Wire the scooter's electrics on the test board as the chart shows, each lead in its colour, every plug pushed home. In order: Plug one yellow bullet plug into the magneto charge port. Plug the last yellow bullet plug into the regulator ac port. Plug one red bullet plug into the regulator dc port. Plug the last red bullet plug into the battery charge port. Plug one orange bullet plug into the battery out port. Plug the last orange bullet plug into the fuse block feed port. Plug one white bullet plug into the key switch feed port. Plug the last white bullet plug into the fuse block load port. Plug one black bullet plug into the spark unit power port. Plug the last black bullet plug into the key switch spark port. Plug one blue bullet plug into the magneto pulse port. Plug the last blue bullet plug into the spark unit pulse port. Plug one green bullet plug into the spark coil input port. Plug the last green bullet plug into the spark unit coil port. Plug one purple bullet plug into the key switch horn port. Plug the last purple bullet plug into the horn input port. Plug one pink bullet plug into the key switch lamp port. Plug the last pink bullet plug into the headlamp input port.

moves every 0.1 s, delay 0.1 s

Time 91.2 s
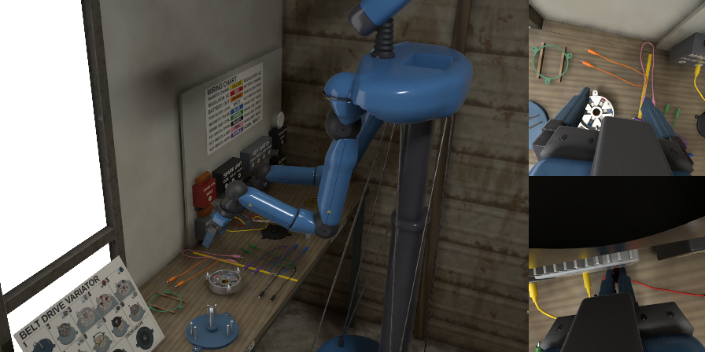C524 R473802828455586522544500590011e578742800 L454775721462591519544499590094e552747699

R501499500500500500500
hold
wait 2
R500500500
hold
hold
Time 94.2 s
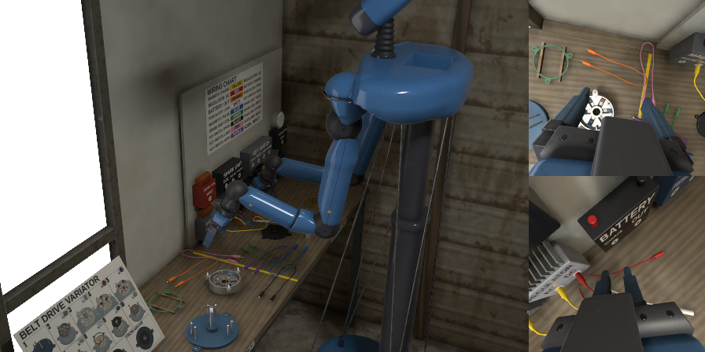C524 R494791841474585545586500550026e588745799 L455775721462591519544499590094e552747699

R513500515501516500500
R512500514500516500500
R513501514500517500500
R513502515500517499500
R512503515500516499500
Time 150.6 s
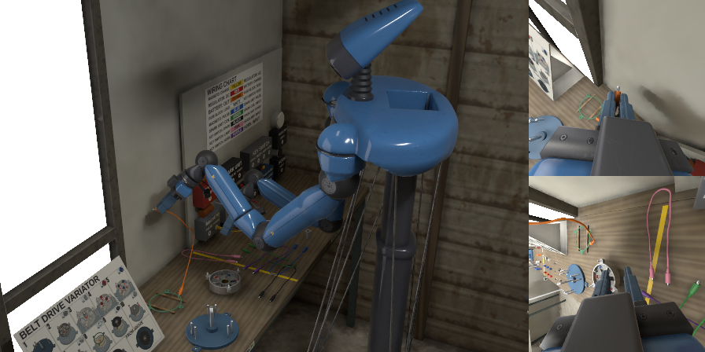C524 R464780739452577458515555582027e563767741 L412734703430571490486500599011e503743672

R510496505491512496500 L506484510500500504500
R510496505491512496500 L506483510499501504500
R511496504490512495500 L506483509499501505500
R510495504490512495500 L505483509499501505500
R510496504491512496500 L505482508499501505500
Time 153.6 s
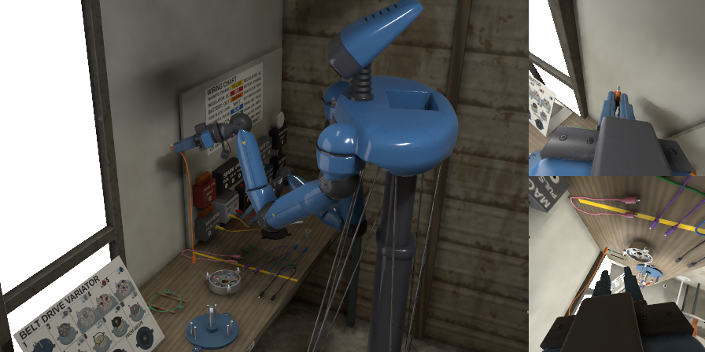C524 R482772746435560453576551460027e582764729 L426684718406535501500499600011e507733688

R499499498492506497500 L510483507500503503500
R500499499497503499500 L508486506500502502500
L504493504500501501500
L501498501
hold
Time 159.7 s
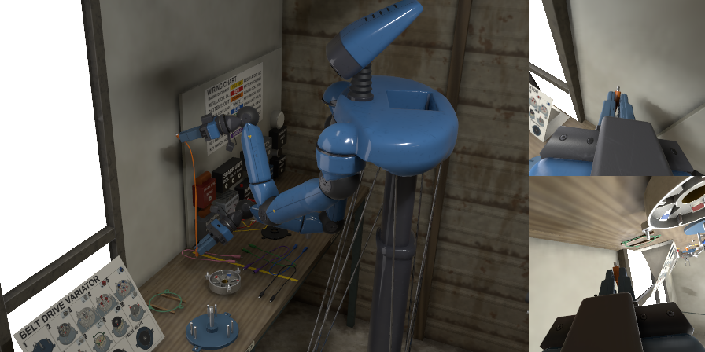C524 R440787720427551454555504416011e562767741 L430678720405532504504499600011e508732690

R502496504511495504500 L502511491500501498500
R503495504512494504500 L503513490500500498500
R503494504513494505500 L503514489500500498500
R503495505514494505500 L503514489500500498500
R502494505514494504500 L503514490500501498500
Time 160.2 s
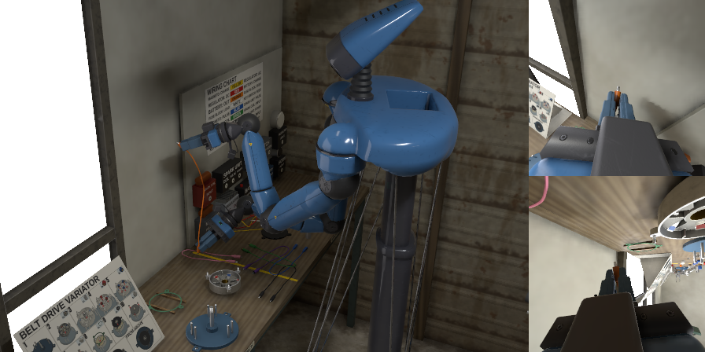C524 R441785722427554459561526425011e563767741 L432685715406535505505499600011e509738685

R502494504514494504500 L503514490500501497500
R503494504514493504500 L503514489
R503495505514493504500 L503515490499500498500
R502494505513493504500 L503515490499500497500
R503494504513493503500 L503515490500500497500
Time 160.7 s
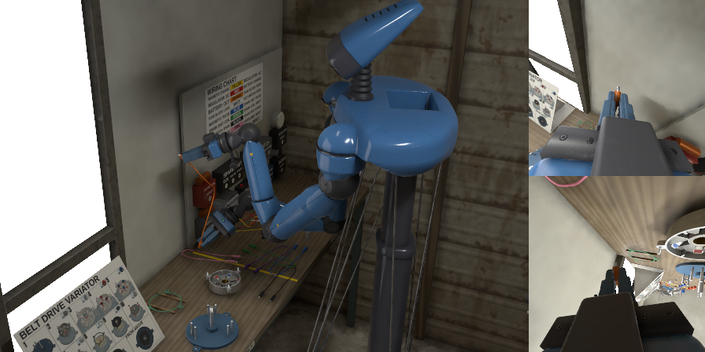C524 R443782725427559465567549444011e563767741 L433693710408539506506500600011e511743679

R503494505514493503500 L503515491500501497500
R503494504514493504500 L503515491500501497500
R502495504514493504500 L503516491500500497500
R503495505514493503500 L503516491500500497500
R503494505513493503500 L503516492499501497500
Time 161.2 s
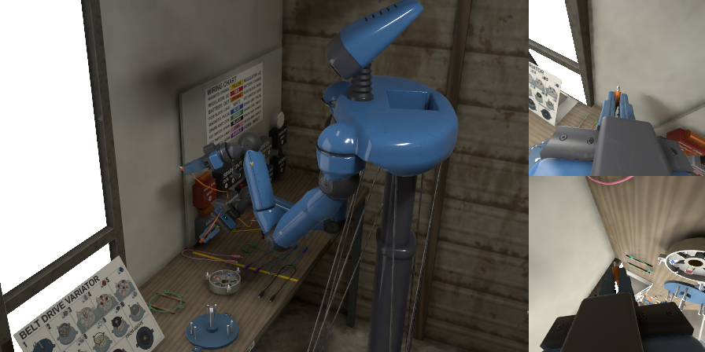C524 R444779727427562471569566469011e563767741 L435702704410544507507499600011e513748674

R503494505513492501500 L503516492499501497500
R504494505513492499500 L503516492500500497500
R504494506513492499500 L503516492500500497500
R503495505514492499500 L503517493500501497500
R503495505514492499500 L503516493500501497500
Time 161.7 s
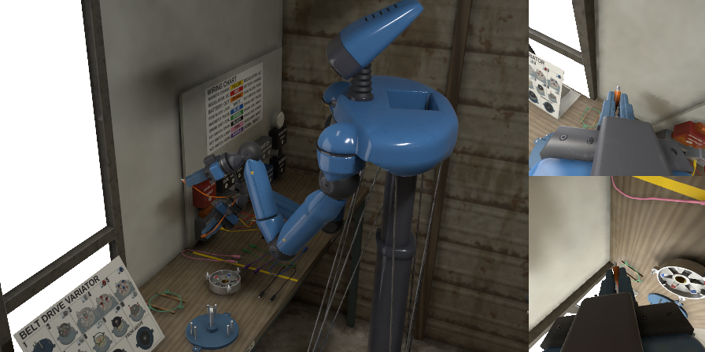C524 R446776731431568476570571497011e560766741 L437711700413549507508500600011e517753668

R503495504514492500500 L503516492499500497500
R503495504513492501500 L502516492499500497500
R503494505513492502500 L502516493500501496500
R502494505513491503500 L503516494500501496500
R502494505512490504500 L503517494500500496500
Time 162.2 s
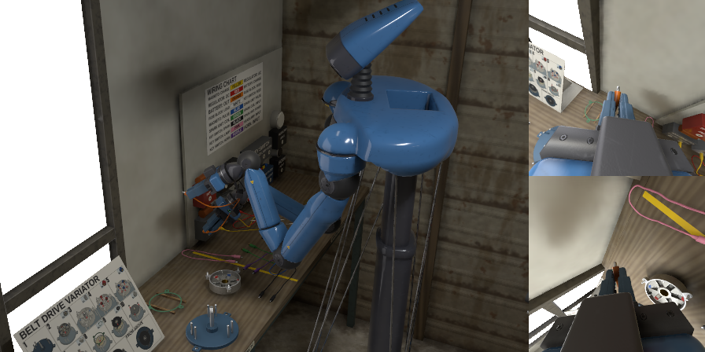C524 R447773733432572484567569527011e559766741 L438721696417555508509499600011e520756662

R503493505512491503500 L503517494500500496500
R504493505512491502500 L503517493499501496500
R503493505513491501500 L503517493499501496500
R503494505513492500500 L502517493500500496500
R503494505513492500500 L502517494500500496500
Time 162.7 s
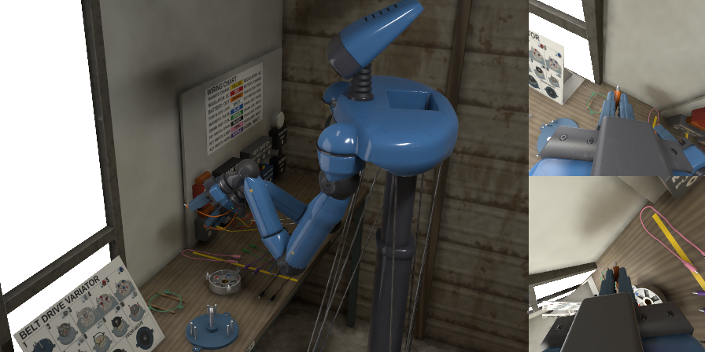C524 R449769736431572489556562554011e559766741 L440730693421561508510499599011e523759657

R503494505514492499500 L503517494499501496500
R503495505513491499500 L503516495499501496500
R503495504513491499500 L503517495499500496500
R503494504512490498500 L503517495500500496500
R503493504511489498500 L503517495500501496500
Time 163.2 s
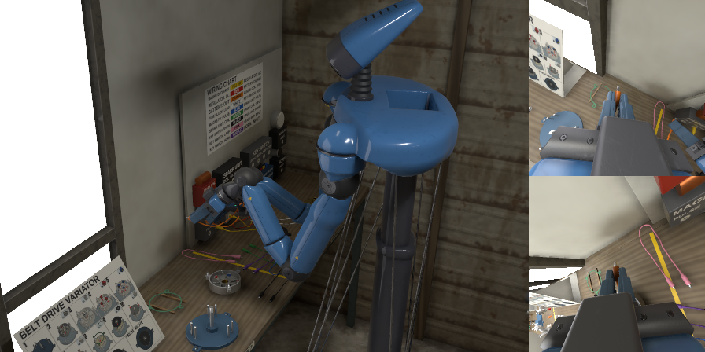C524 R451767739434575496546545577011e556766741 L441740690426567508511500599011e527761652

R503494504511489498500 L503518495499501495500
R503495505512490497500 L502518495499500495500
R503495505512490497500 L502517495499500495500
R503494505512490498500 L503517496500501495500
R504494505512491498500 L503517496500501495500
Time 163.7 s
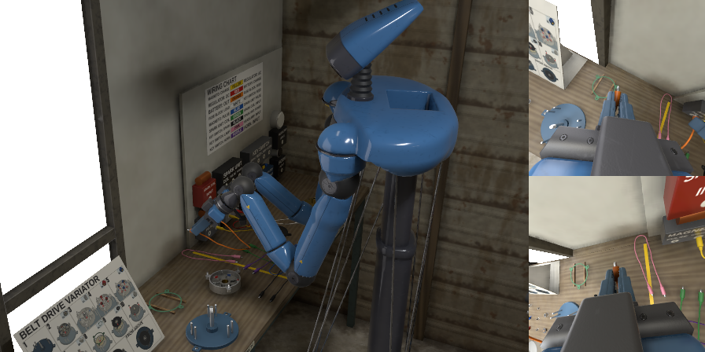C524 R452763741437578500530524592011e553766741 L442750687432573508512500599011e530763649

R504494504512491498500 L503517495499500496500
R502494504512492499500 L503516496499500496500
R502495504510493499500 L502514498500501496500
R502497503507495499500 L501511499500501497500
R501498502505496499500 L501507499
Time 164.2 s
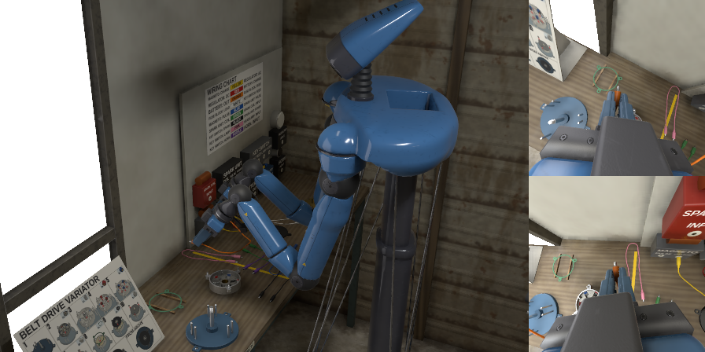C524 R454761744439579507515503599011e551765740 L444759685439578509513499599011e532763647

L501503499
hold
hold
hold
hold
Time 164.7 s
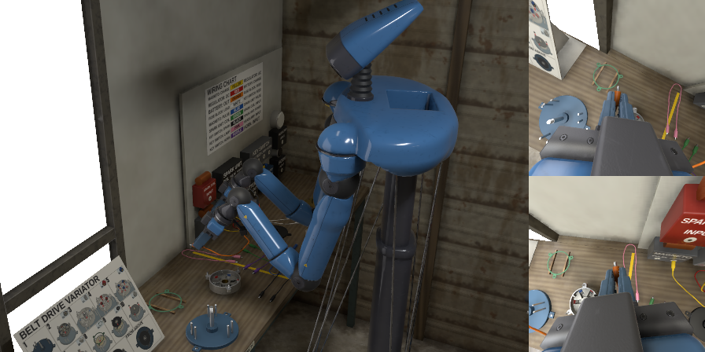C524 R454760744439579508513500599011e551765740 L444760685439579509513499599011e532764646

hold
R500496500e500496500 L500496500e499496501
R500488500e500489500 L500489500e499489501
R501480500e499482500 L500481500500500499500e498482501
R501476500e498479500 L501475499e497478502
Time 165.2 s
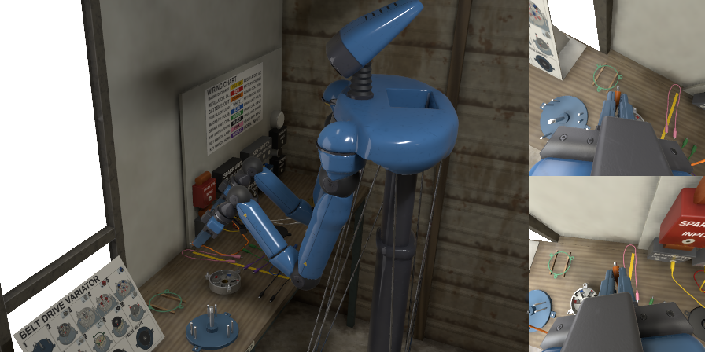C524 R454757744439579508513500599011e550761740 L444756685439579509513499599011e532759647

R500474500e497478500 L501474499e497478502
R500477500e498479500 L500478500e500479501
R500480500e500480500 L500480500e500480500
R500482500e501481500 L500481500e501481500
R500486500e505481500 L500486500e504481498
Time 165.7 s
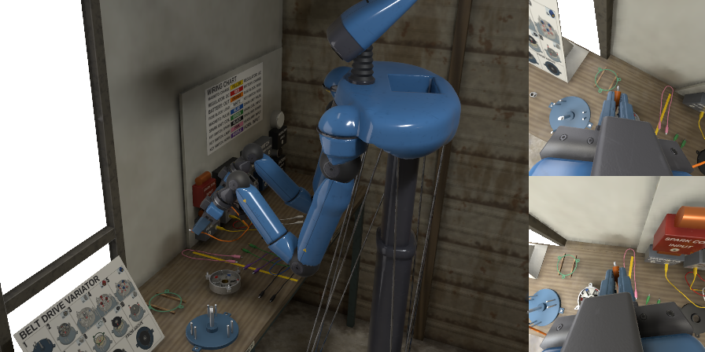C524 R454744744439579508513500599011e549750740 L444744685440579509513499599011e531748647

Re505489500 L500494500
hold
hold
hold
hold
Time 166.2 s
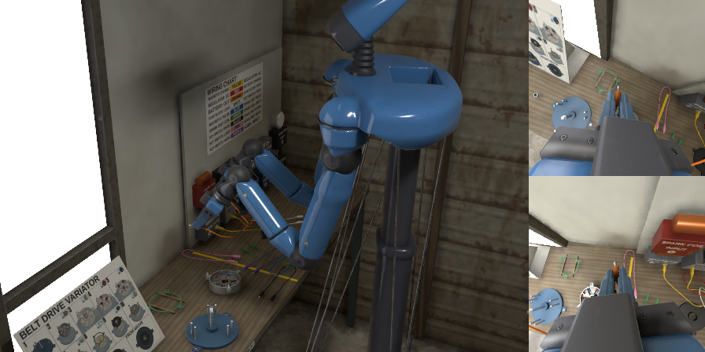C524 R454742744439579508513500599011e551747740 L444741685440579509513499599011e532745646

hold
hold
hold
B500498499
B499494498
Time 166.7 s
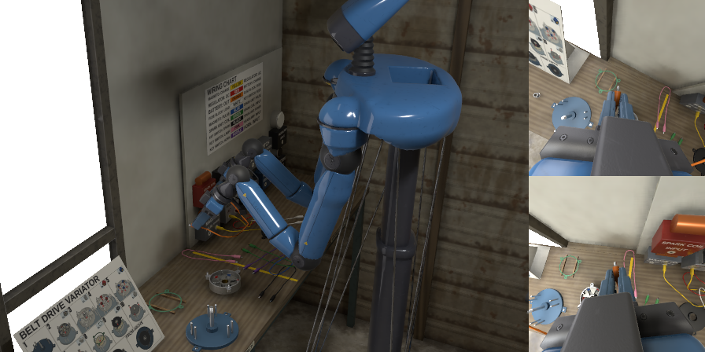C524 R454742744439579508513500599011e551747741 L444741685440579509513499599011e532745647

B498489496
B497483493
L502499503 B496478491
B495473490
B494468488
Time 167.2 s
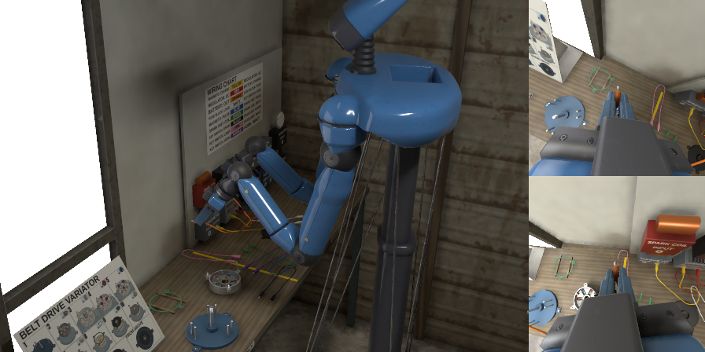C524 R458742755439579509515500599011e555747751 L446741696440579510516499599011e534745658

B493464486
B492461484
B492457483
B491454482
B491451480
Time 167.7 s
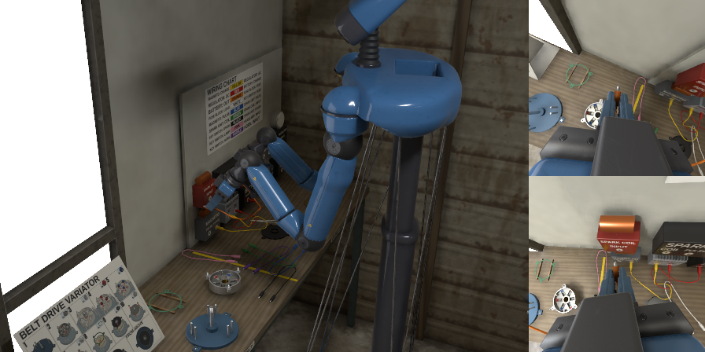C524 R469742783440579513521500598011e567747774 L454741725441579514522499598011e540745682

B490449479
R501499501 B490447479
B489447479
B490446479
B490446479
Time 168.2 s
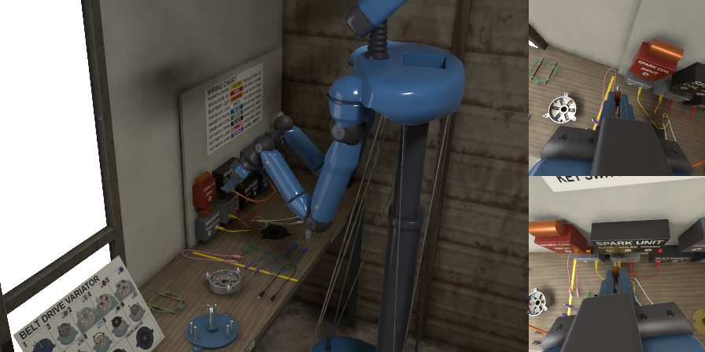C524 R488742820441579518529500596011e584747803 L468741763442579518529499596011e550745714

B490447479
B489448479
B490449480
B491451481
B491455482
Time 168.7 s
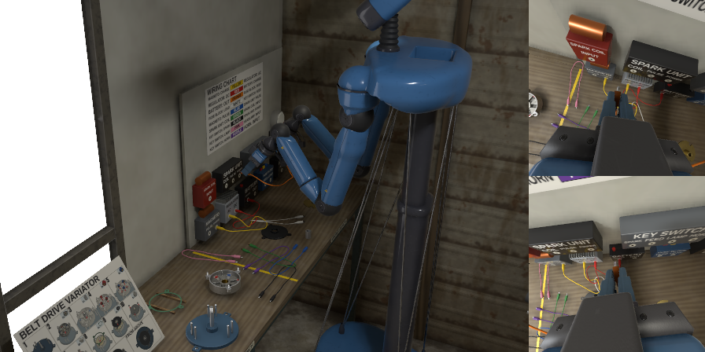C524 R509741855443579522536500593011e603747830 L485741799444579523537499593011e562745743

B492457483
B493461484
B493465486
B494470488
B495474490
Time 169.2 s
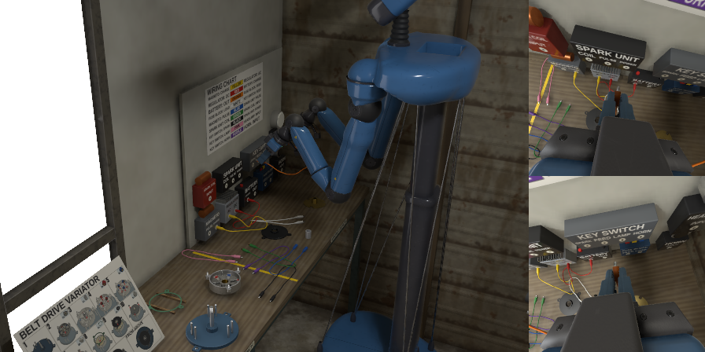C524 R527742880444579526542500591011e619747848 L499741826445579526542499591011e572745764

B496479491
B497484493
B499489496
B499494498
hold
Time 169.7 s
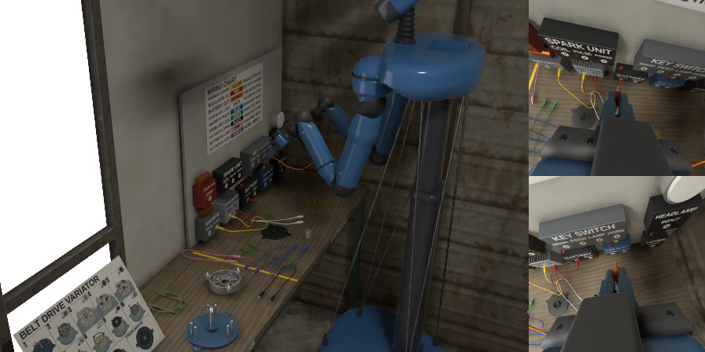C524 R535741890445579527544500590011e625747855 L506741837446579528545499589011e576745772

hold
hold
hold
hold
R501501501 L501501501
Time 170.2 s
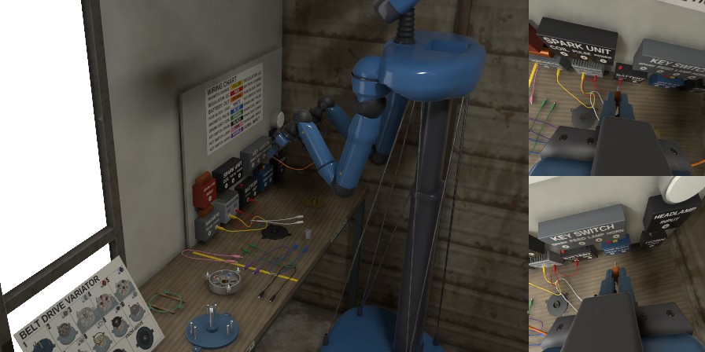C524 R535741890445579527544500590011e625747855 L506741837446579528545499589011e576745772

R501504503 L502506503
R502509506499499499500 L503512506499500499500
R503515509499499497500 L504518509499500498500
R504519511499499497500 L504523512499500497500
R504522513499499497500 L505527514499500497500
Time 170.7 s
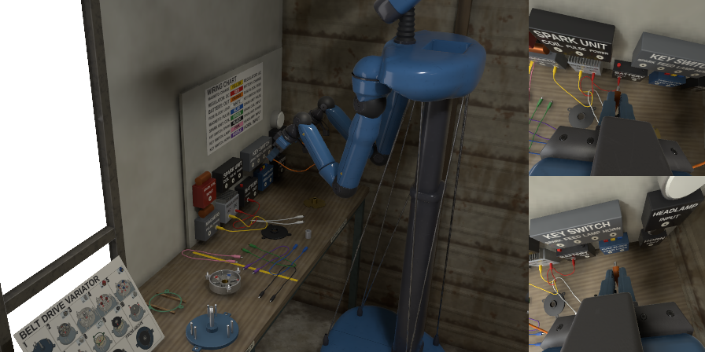C524 R536747893447581526543500590011e627747855 L507748840448581527545499589011e578745772

R504524514498499497500 L505529515499500498500
R503524514499498497500 L504530515499500498500
R503523514499498497500 L503530515499500497500
R502524513499499498500 L501529515499500497500
R501525512499498498500 L500529516499500498500
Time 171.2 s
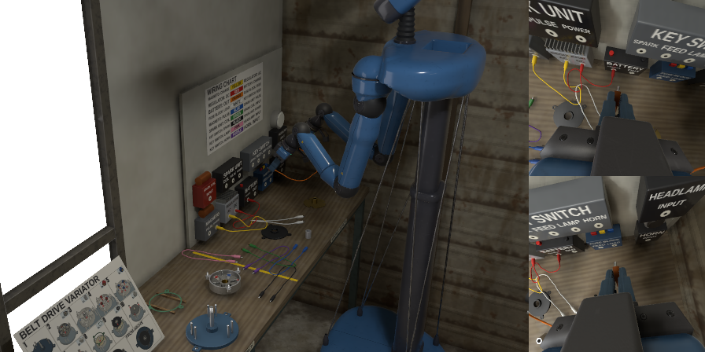C524 R537760901451584522541500591011e629747855 L509764849452584524544499590011e578745773

R500525511499498498500 L499530516499500498500
R499525511499498498500 L499530515499500498500
R498525511500498498500 L497529515499500498500
R498525511500498499500 L495529514
R497526510500498499500 L494529514500500499500
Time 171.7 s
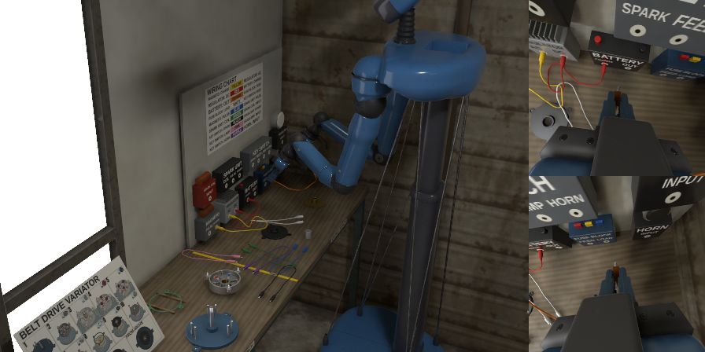C524 R536774907453586519537500593011e629747856 L507781857455586522544500590011e576743778

R496526509500498500500 L493529514500500499500
R496526508500498500500 L491528514
R496525508500498500500 L489527514
R495522507500498500500 L487522513
R494519505500498500500 L486517511
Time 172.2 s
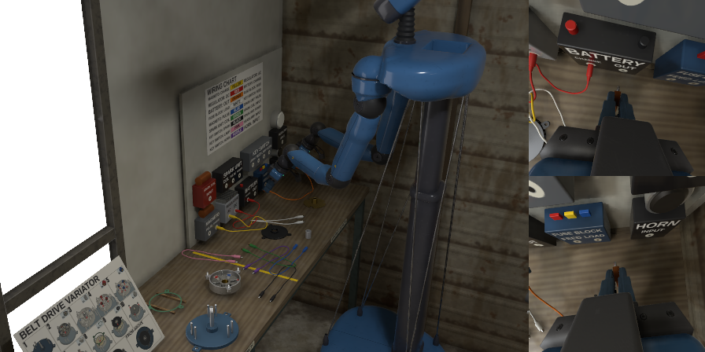C524 R534789912453587516533500594011e627747858 L502797865456587522544500590011e571739786

R495514504500498500500 L488512508
R497509503 L492508506
R499504501 L496503503
hold
hold
